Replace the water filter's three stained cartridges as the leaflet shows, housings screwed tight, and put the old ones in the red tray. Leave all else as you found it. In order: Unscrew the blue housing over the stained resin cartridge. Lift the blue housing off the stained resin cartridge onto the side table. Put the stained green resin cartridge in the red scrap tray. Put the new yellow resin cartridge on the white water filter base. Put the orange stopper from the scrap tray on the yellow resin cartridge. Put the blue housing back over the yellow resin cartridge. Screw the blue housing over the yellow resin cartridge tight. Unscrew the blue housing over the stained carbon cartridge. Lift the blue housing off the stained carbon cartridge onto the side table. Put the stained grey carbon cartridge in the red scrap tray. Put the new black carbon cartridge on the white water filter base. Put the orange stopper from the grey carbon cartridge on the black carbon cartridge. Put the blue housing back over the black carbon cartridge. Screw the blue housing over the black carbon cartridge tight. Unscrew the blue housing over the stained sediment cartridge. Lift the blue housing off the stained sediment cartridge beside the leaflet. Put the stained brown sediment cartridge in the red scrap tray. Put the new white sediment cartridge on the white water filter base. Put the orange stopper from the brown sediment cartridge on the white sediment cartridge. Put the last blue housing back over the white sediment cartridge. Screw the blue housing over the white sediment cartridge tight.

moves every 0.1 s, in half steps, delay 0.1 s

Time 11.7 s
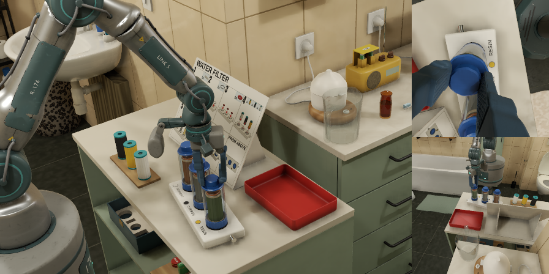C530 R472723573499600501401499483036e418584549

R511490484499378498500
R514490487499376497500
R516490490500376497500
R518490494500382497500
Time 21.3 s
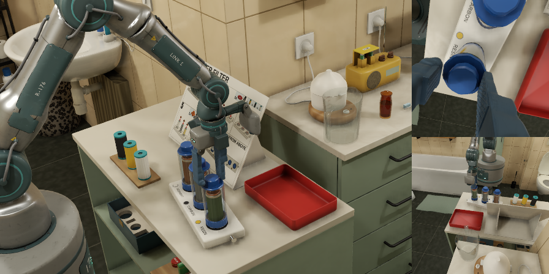C530 R482722576500600500593500537047e422588550

R498498495500516500460
hold
R498498499500498500490
R498498499500498500490
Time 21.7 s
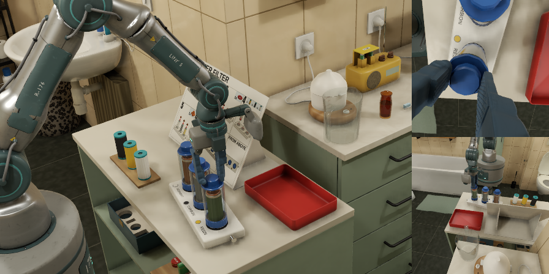C530 R481722576500600500595500530037e421587550

R498498499500494500490
R497498503500464500500
R493496508500428500500
R489498511500398500500
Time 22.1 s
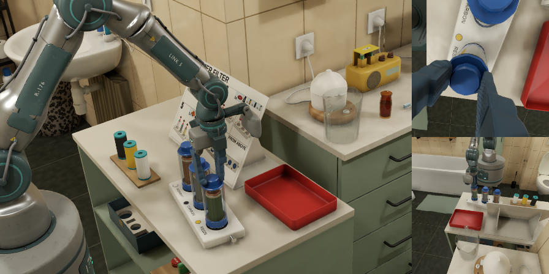C530 R481722577500600500585500553036e421587551

R485498512500382500500
R482498508500376500500
R482498505500376500500
R481498501500376500500
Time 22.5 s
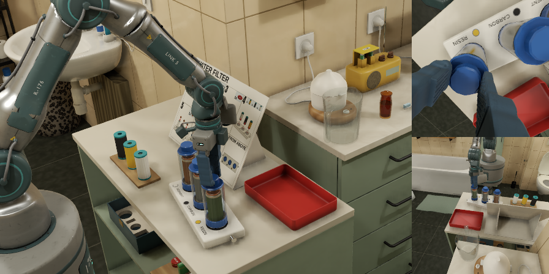C530 R478722579500600500516500599036e419586552

R481498497500374500500
R482498495500374500500
R484498491500376500500
R486498488500376500500
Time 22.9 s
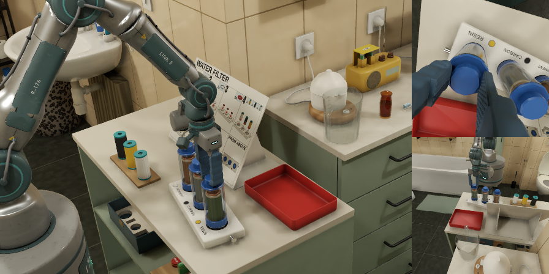C530 R474722578500600500434500575036e417585551

R489498485499374502500
R493498483498374501500
R497498482498374501500
R501496482500376500500
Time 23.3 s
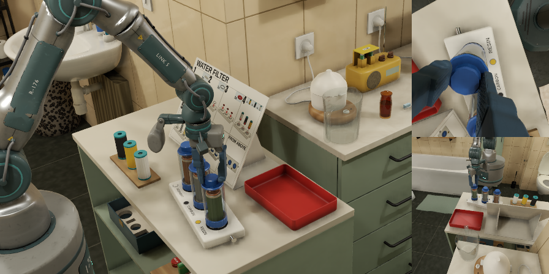C530 R472722574500600500400500496036e417584549

R505496482500376500500
R508494486499376498500
R511494488499374497500
R512494492500374497500
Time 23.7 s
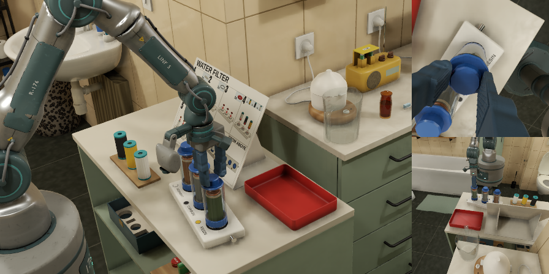C530 R474721570499600500439500421036e417584547

R512496496499378498500
R511496499499398498500
R506494501500422498500
R500496502500456498500
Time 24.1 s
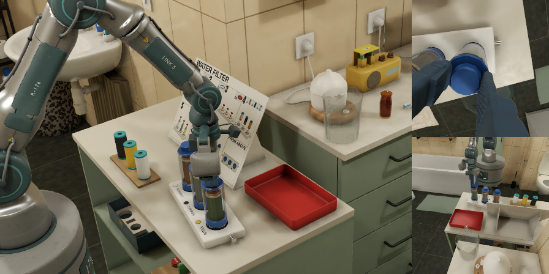C530 R477721570500600500507500400036e419585547

R496496502500482500500
hold
hold
R494496501500500500515
R494496501500500500511
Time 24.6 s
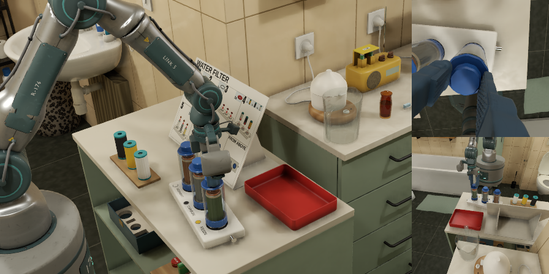C530 R478721570500600500515500401036e419585547

hold
hold
R496496501502508500500
R490496498502538500500
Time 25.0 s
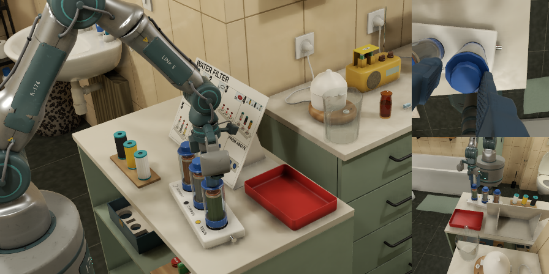C530 R477721570500600500516499401047e419585547

R484496498500574500500
R478498501500602502500
R476498504500618500500
R479498508500624500500
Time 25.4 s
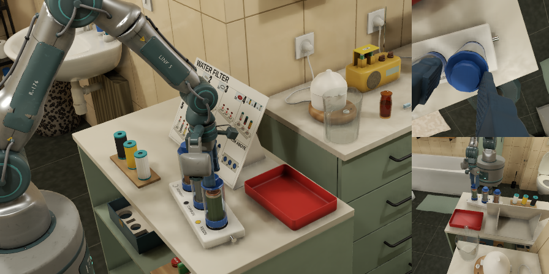C530 R474721570500600500462500408047e417583547

R483496514500624500500
R489496518501624501500
R495496521502624501500
R498498521500624500500
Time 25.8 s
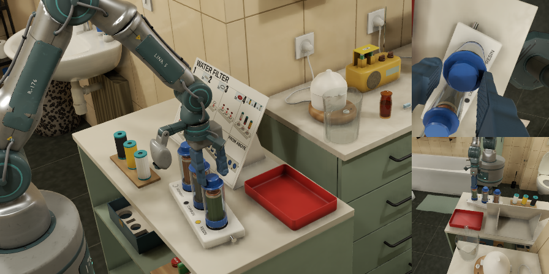C530 R472721573500600500404500471047e416583549

R500498522500624500500
R503500520500624500500
R509500518502624499500
R514500515502624499500
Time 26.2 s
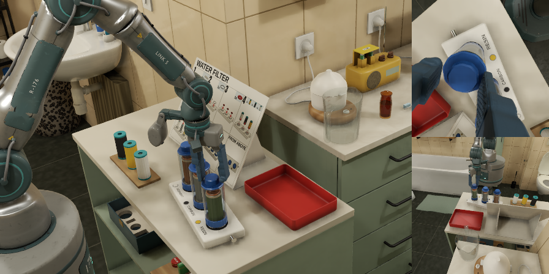C530 R472721577500600499417500555047e417584551

R517500512502624499500
R521498506500624500500
R522498501500624500500
R521496496500624498500
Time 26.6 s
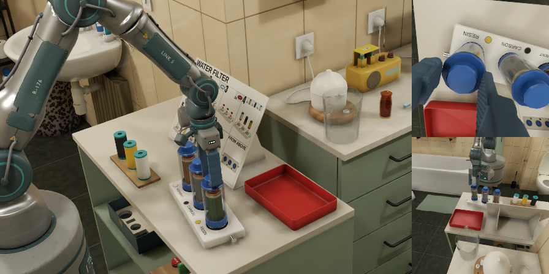C530 R476722580499600499490501599047e419587552

R520496494500624498500
R518494488502624498500
R516496483502620499500
R508496481500602500500
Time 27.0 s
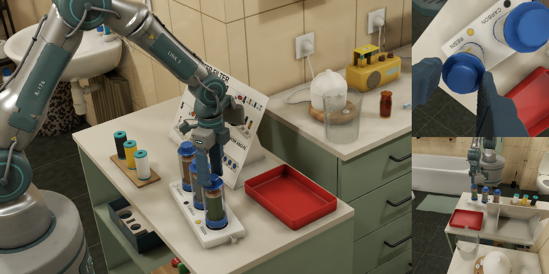C530 R481721578500600500570500571047e421587551

R501498486500578500460
R498498492498542499460
R498498495499516497460
hold
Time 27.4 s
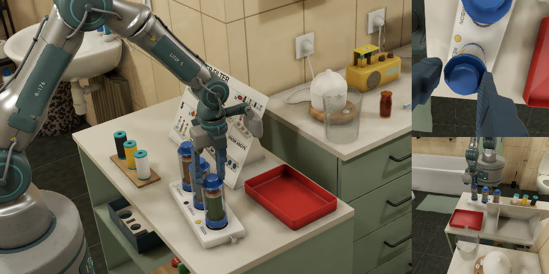C530 R482721576500600500595500532043e421587550

R500496500501500498463
hold
hold
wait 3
R497498503501462498500
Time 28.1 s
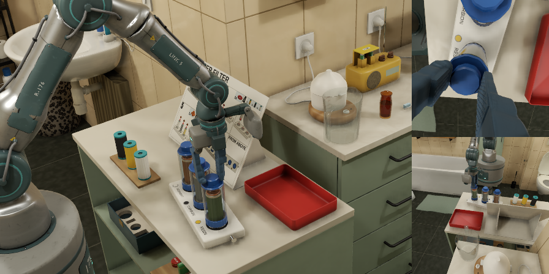C530 R481721576500600500595501531036e421587550

R493498508502424501500
R488498512502394501500
R485498512503382499500
R483498509501374499500
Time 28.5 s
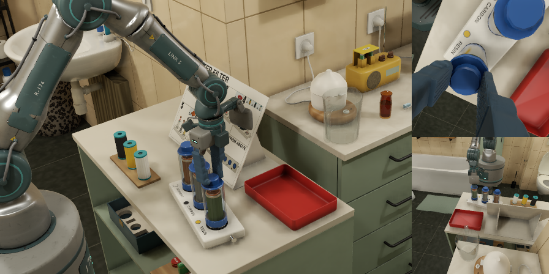C530 R479721578499600499557501582036e420587552

R482498505502374499500
R482498503502374499500
R482498499502374502500
R482498495502372502500
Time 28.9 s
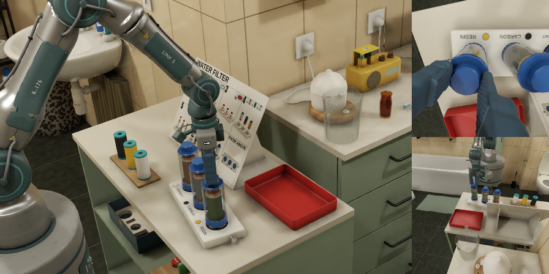C530 R475721579500600499473501596036e418586552

R486498492502372501500
R488498489502374501500
R492498485501374501500
R495496484501372502500
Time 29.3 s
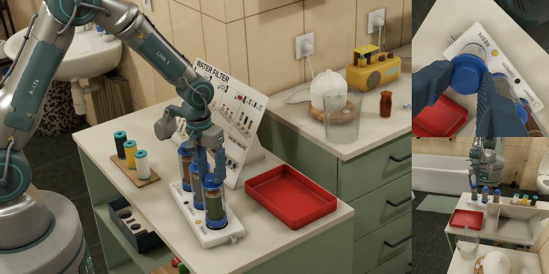C530 R473721576501600500408501540036e416584550

R499496483500372500500
R501496484498374500500
R505498484498374500500
R510496486498374499500
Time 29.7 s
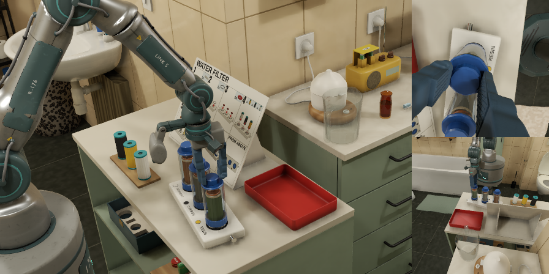C530 R473721572500600501411501454036e416583548

R514496487498374499500
R518496491498374499500
R518496494499376498500
R515496500499396498500
